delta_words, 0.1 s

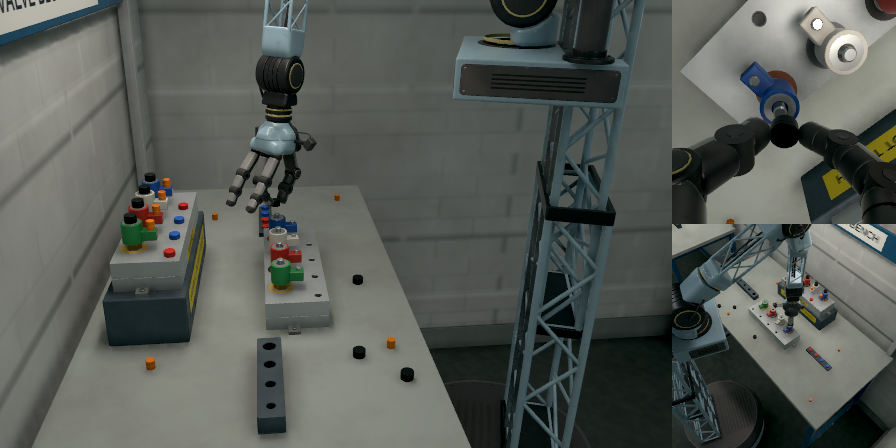R -135 516 1375, -6 100 -7, -61 -9 -79, 20, tips 0 -22 176, 30 111 168, 0 21 178, -30 111 167. Base. Camera 684, 0 39 92, 100 -1 0

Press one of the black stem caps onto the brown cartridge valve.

R right 4 down 10 near 1 cw 1 close 15t500503499i500506495m500496499r500500500 B500500500
